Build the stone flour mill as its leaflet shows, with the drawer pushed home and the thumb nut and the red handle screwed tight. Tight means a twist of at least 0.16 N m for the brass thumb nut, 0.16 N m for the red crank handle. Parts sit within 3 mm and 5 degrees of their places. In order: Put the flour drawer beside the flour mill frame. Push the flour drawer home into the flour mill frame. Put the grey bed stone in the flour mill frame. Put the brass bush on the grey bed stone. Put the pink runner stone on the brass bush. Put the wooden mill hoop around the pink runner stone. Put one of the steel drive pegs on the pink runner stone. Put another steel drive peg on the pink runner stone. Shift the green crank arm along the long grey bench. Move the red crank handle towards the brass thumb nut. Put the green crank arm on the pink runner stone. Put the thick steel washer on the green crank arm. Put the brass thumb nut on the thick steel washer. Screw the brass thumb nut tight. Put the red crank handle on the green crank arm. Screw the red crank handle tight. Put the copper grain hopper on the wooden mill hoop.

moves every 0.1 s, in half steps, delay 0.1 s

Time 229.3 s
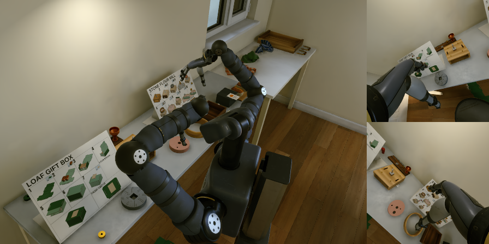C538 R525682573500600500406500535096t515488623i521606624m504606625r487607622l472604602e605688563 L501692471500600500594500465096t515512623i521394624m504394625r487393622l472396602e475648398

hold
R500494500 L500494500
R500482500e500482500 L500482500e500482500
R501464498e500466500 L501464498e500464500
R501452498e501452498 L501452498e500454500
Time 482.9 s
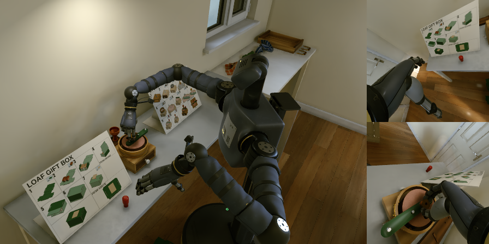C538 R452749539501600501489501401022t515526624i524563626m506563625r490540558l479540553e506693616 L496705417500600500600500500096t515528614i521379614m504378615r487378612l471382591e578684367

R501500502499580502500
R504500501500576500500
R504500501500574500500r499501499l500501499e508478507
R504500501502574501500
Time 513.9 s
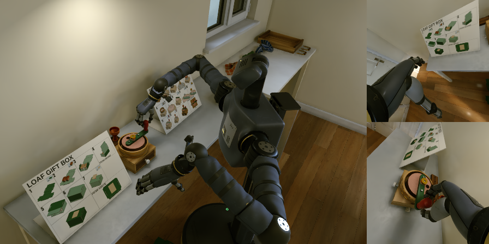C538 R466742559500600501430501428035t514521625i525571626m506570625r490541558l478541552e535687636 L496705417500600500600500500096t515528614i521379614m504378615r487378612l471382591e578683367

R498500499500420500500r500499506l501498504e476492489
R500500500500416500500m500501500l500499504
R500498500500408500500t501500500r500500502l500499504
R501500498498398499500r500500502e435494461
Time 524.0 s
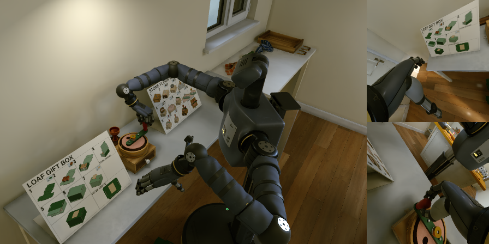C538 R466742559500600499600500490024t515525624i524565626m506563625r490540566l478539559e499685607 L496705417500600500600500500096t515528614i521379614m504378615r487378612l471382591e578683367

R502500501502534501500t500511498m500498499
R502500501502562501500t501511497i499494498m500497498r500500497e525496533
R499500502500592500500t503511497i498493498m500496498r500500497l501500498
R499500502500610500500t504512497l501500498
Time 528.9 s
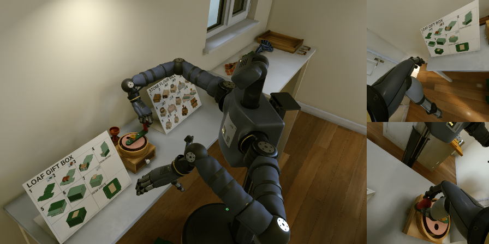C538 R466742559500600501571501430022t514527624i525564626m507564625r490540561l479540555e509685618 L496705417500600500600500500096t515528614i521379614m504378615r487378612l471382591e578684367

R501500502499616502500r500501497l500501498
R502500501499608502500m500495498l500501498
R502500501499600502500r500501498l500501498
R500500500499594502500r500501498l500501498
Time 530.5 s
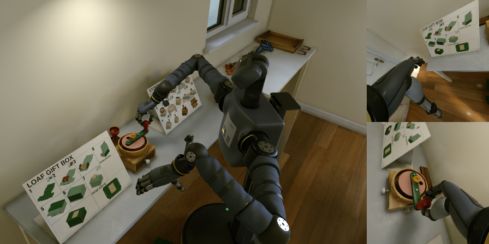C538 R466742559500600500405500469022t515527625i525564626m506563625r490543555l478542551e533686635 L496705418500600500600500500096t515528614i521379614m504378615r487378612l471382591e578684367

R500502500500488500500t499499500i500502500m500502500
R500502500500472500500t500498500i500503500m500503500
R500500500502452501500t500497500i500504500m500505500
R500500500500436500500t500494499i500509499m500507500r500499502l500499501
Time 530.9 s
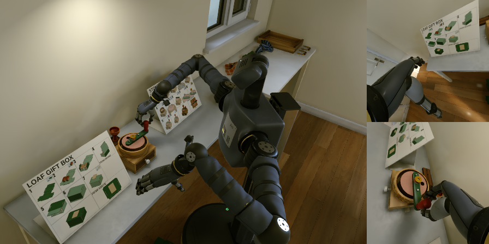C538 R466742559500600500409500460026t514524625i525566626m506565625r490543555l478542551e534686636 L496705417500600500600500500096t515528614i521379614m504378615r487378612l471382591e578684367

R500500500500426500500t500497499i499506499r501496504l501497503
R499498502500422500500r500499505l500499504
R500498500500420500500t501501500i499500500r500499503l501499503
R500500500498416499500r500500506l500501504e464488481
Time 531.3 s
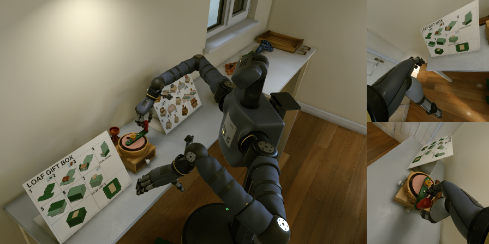C538 R466742559500600501440501420037t514520624i524573625m506571625r490540559l478540553e534687636 L496705417500600500600500500096t515528614i521379614m504378615r487378612l471382591e578684367

R500500500500408500500i500499500l501499504
R498498499500400500500r500500505l501499504
R501502498500394500500r500500502
R501502498498390499500t500503500i500496500m500498501
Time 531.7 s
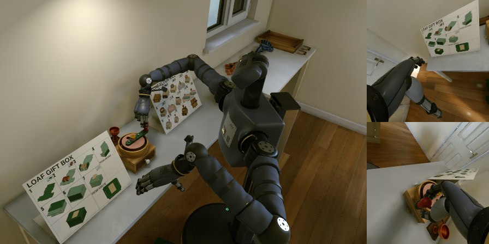C538 R466742559500600501512501401036t515521624i524572626m506572625r490540565l479539559e520685628 L496705417500600500600500500096t515528614i521379614m504378615r487378612l471382591e578684367

R501500498500390500500t500505500i500494500m500496501e420494434
R500500500500390500500m500496500
R500500500502390501500t500504500i500494500m500494500
R502502501502392499500t500504500i500494500m500494500e443496432
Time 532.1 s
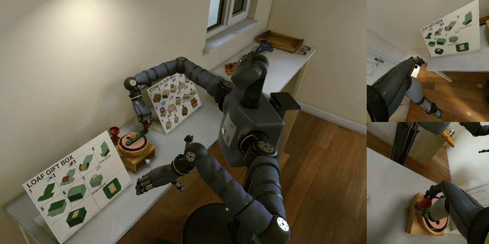C538 R466742559500600499580499440027t515526624i524567626m506568625r490540566l479539559e505685614 L495705417500600500600500500096t515528614i521379614m504378615r487378612l471382591e578684367

R500500500502416499500t500499500i500499500
R500500500502446501500t500501499i499497499m500499499
R499500502502474501500t500507498i499495498m500498498r500500499
R501500502502494501500t500513497i499493498m500497498r500500497l500500498
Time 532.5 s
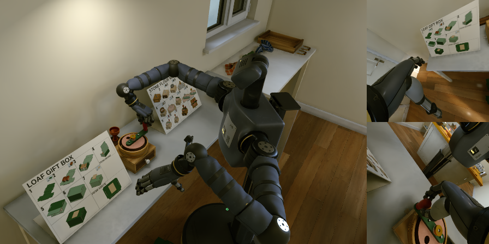C538 R466742559500600499599499486025t516525624i524565626m506564626r490540566l479539559e500684608 L495705417500600500600500500096t515528614i521379614m504378615r487378612l471382591e578684367

R499500502502520501500t500517496i499492498m500495498
R500500500502544501500r500500497l501500497e516496522
R502500501500574500500t502514497r500500497l501501497
R501500502499600502500t502509498i499493498m500496499
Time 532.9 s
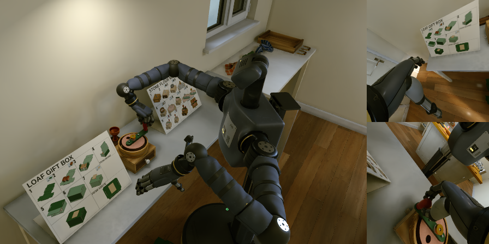C538 R466742559500600500597500475022t514527624i524564626m506564625r490540563l479539557e501684609 L495705417500600500600500500096t515528614i521379614m504378615r487378612l471382591e578684367

R499500502499612502500t503510498r500500497l500500498e566506572
R499500502500614500500t503512497m500495499r500500497l500500498
R499498502500616500500t503513497i498492498m500495498l500500498e581498569
R500500500499616502500t503514496m500494498r500501497l500501498
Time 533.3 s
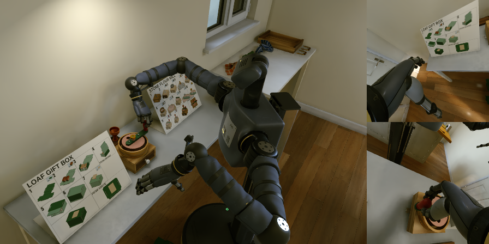C538 R466743559500600501552501415022t514527624i524564626m506564625r490540560l479539554e513685622 L495705418500600500600500500096t515528614i521379614m504378615r487378612l471382591e578684367

R502498501498606501500l500501498
R502498501498598501500m500495498
R500500500499592502500i499491497r499501499l500501499
R500500500499584502500
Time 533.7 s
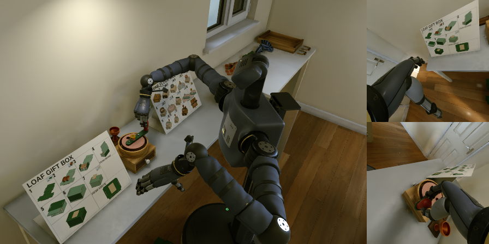C538 R466742559501600500468500405022t515527624i524565626m506564625r490541557l479541551e531686635 L496705417500600500600500500096t515528614i521379614m504378615r487378612l471382591e578684367

R500500500499580502500
R500498500500580500500r500502499
R500498500500580500500e501492498
R500500500500578500500
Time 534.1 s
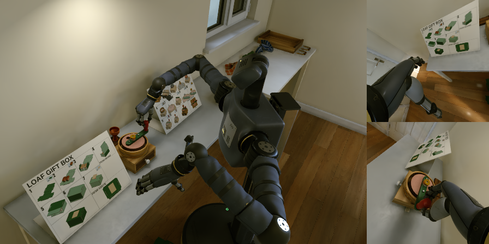C538 R466742559500600500421500439022t515527624i524564625m506563625r490543556l478541551e535686636 L496705417500600500600500500096t515528614i521379614m504378615r487378612l471382591e578684367

R498498499499560502500
hold
R500498500500508500500t503512497i498493498m500496499
Rt503510498i499494499m500497500
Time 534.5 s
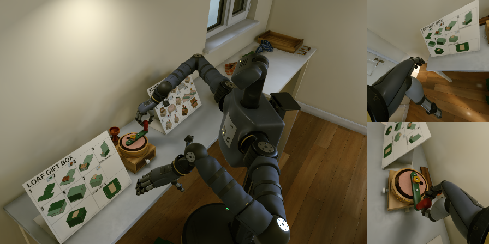C538 R466742559500600500405500469022t515527624i524564625m506563625r490543556l478541551e533685635 L495705417500600500600500500096t515528614i521379614m504378615r487378612l471382591e578684367

Rm500497499
hold
R500500500500498500500t501505499i499497499m500498499
R500500500500496500500t499500500i499500500m500501500
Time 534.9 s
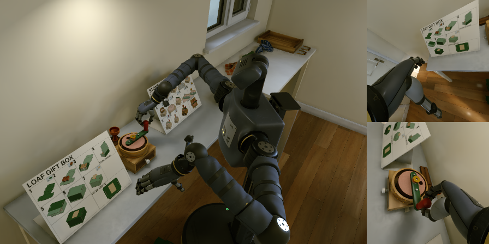C538 R466742559500600500405500469023t516527624i525564626m506564625r490543556l478541551e533685635 L496705417500600500600500500096t515528614i521379614m504378615r487378612l471382591e578684368

R500500500500486500500t500499500i500502500m500502500
R500500500500470500500t500497500i500503500m500503500
R500500500500452500500t500497500i500504500m500504500
R502500501500434500500t500495500i500506500m500506500r500498502l500499502
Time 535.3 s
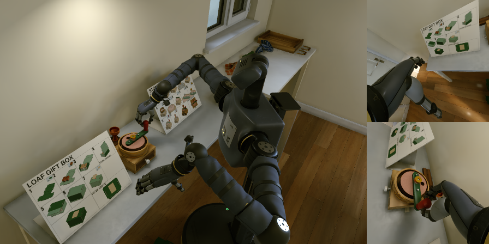C538 R466742559500600500409500459027t515525624i524566626m506566625r490543556l478541551e534686636 L496705417500600500600500500096t515528614i521379614m504378615r487378612l471382591e578684367

R502500501500426500500t500498500m500505500r500499504l500499503
R499500502500422500500r500498507l501497504
R499500502500420500500l501499505
R500500500500418500500r500500504
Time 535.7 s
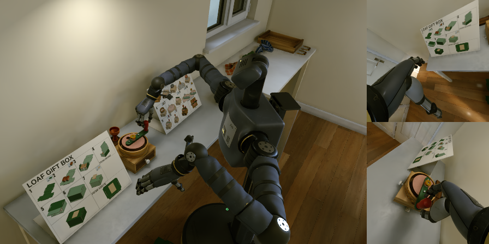C538 R466742560500600500447500415036t515521624i524572626m506572625r490541561l479539555e533686635 L496705417500600500600500500096t515528614i521379614m504378615r487378612l471382591e578684367

R500500500500408500500r500500502l500500503
R500500500500394500500r500500502
R498500499500384500500l500500502
R499500498500380500500r500500502
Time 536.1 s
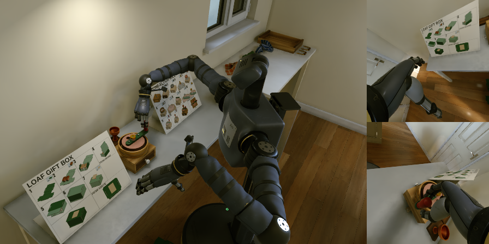C538 R466742560500600501504501400036t515521624i524572626m506572625r490541564l479539558e524686631 L496705417500600500600500500096t515528614i521379614m504378615r487378612l471382591e578684367

R499500498501382498500r500499501e417492429
R501502498501382498500r500499501
R500500500502382501500e430486422
R500502500502384501500t500502500i499496499m500498500
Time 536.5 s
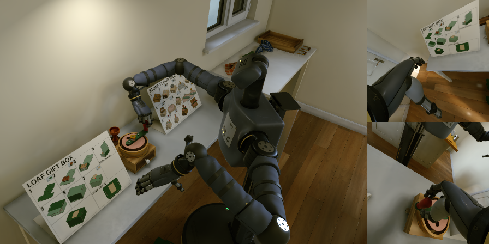C538 R466743559500600499585499448036t515521624i524572626m506572625r490540566l478539559e504685613 L495705417500600500600500500096t515528614i521379614m504378615r487378612l471382591e578684367

R498498499502416501500t500510500i499493499m500490500
R500500500504462499500t500512500m500489500
Rt500507500i500498500m500495500
Rt500502499i500499500m500499499
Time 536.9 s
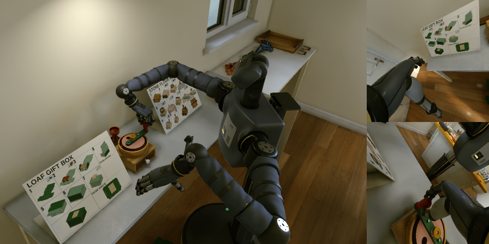C538 R466742559500600499600500493024t515527625i523568625m507565626r490540566l478539559e499684606 L495705417500600500600500500096t515528614i521379614m504378615r487378612l471382591e578684367

R499500502500500500500t501517494i499492498m499492496r500500498l501500498
Rt503530488i498485495m499485493r500500497
Rt504536484i498482494m499482492l501500497
Rr500500497
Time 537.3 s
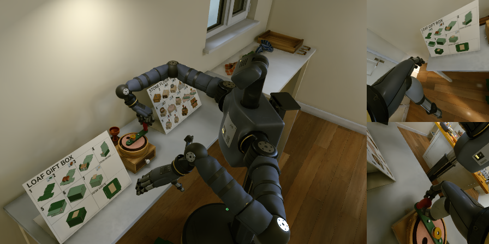C538 R466742559500600500600500494021t515529624i523566625m506564625r490540564l479539558e499684606 L495705417500600500600500500096t515528614i521379614m504378615r487378612l471382591e578684367

R501500502500502500500t505535484i498481494m499482492r500500497l501500497
R501500502500508500500r500500497e501494502
R501500502500518500500m500482492r500500497l500500498e509492511
R501498502501530502500t505533486m501484493r500500497l500500498
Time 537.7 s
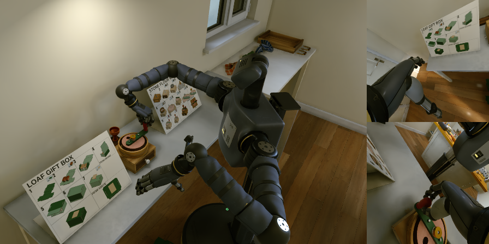C538 R466743559501600500599499487020t514530624i525566625m504563625r490540560l479539554e499684607 L495705417500600500600500500096t515528614i521379614m504378615r487378612l471382591e578684367

R501498502499538502500t505531487i496482494l500500498
R501498502500540500500t505530487i496483494m500485493r500501498l500501498
R501500502500540500500t505529489i496484495m500486494
R501500502500538500500t505528489i497485495
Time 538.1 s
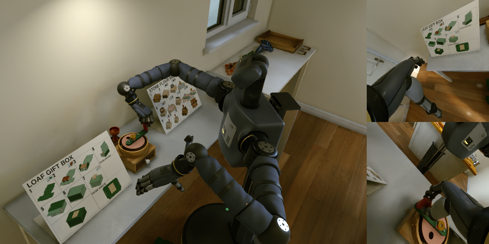C538 R466742559500600500593500464020t514530624i525566625m505564625r491540558l479540552e502684610 L495705417500600500600500500096t515528614i521379614m504378615r487378612l471382591e578684367

R501498502500540500500t506527489r499501499l500501499
R501498502500540500500m500486494
R501500502500528500500t507527490m500486494r499501499l500501499e516494517
Rr500502499
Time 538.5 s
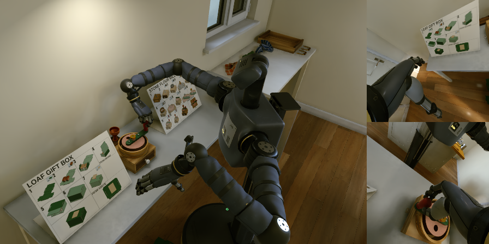C538 R466742559500600500579500439020t512530624i525565625m506565625r490541557l478541551e507685616 L496705417500600500600500500096t515528614i521379614m504378615r487378612l471382591e578684367

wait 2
Rt509527489
hold
Rt510528489
Rt510529488i497485494m500485493
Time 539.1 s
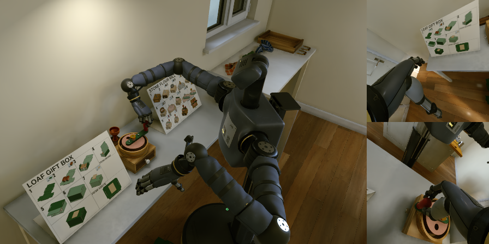C538 R466742559500600500579500438020t512530624i525565625m506565625r490543556l478541551e507684616 L495705417500600500600500500096t515528614i521379614m504378615r487378612l471382591e578684367

hold
R499500502500512500500
R501500502500524500500t511531487i496484495m499484493
R501498502502522501500t511532487i496483495m499483493
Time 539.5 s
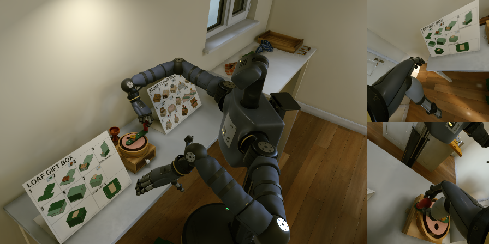C538 R466743559500600500577499436020t513530624i525565625m507565625r490543556l478541551e507684617 L495705417500600500600500500096t515528614i521379614m504378615r487378612l471382591e578684367

R499498502502512501500t511532486i496483494
R499500502
Rt512530487i497483494m499484493
hold
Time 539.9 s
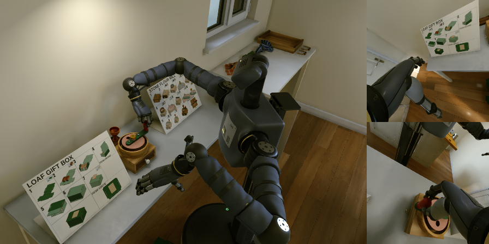C538 R466742559500600500570500429020t513530624i524566625m506565625r490543556l478541551e509685618 L496705417500600500600500500096t515528614i521379614m504378615r487378612l471382591e578684367

hold
Rt508520494i498489497m500490496
Rt502505499i499497499m500497499
Rt500499500i500501500m500501500
Rt500498500i500503500m500503500
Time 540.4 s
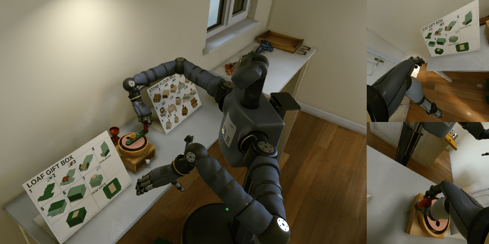C538 R466742559500600500570500429022t512529624i524566625m506565625r490543556l478541551e509685618 L496705417500600500600500500096t515528614i521379614m504378615r487378612l471382591e578684367

Rt501497500i500504500m500504500
Rt501494500i500505500m500505500r500500501l500500501
Rt502494500i500505500m500505500r500497503l500499503
Ri500502500r500498506
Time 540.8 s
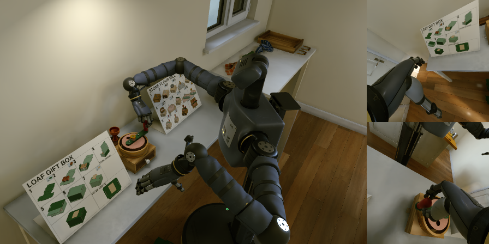C538 R466743560500600500570500428029t513525624i524570625m506569625r490543556l478542551e509685619 L495705417500600500600500500096t515528614i521379614m504378615r487378612l471382591e578684367

Rm500501500r500500505l501498506
Rt501500500r500500503l500500504
Rr500500502l500500503
R501498498500498500500r500500502l500500502
